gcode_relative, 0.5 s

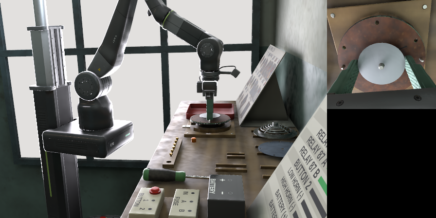R 565 -49 61, -1 0 -100, 23 -97 0, 71. Base. Camera 893 -1253 378, -38 90 -23, 92 38 -4

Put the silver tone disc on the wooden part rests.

G91 G1 X11.4 Y-21.6 Z31.3 A0.0 B0.0 C0.0 S65.1
